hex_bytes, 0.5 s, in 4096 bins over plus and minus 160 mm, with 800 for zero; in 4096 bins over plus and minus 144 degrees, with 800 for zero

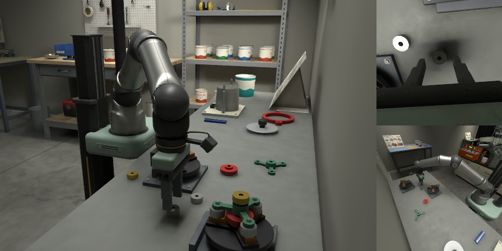R -34 380 647, 1 100 -1, -32 -1 -95, 51. Base. Camera 1271, 0 30 95, 100 0 0

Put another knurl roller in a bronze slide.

80C803910800800800894800800800
